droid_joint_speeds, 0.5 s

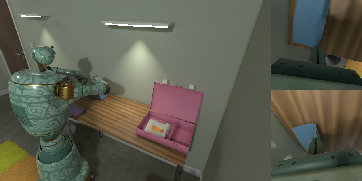R joints 82 20 -85 83 -137 82 -49, 576 -33 87, 23 23 -95, -97 4 -23, 3. L joints 90 36 -97 88 99 -70 -20, 583 148 85, 22 -22 -95, -97 4 -23, 4. Torso joints 280. Base. Camera -485 -1071 877, 78 42 -47, 48 -88 1

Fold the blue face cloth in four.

[-0.11, -0.21, 0.05, -0.59, -0.18, -0.53, -0.12, 0.99, -0.17, -0.23, 0.05, -0.52, -0.54, 0.51, -0.30, 0.99, 0.002, 0.000, 0.000, 0.000]
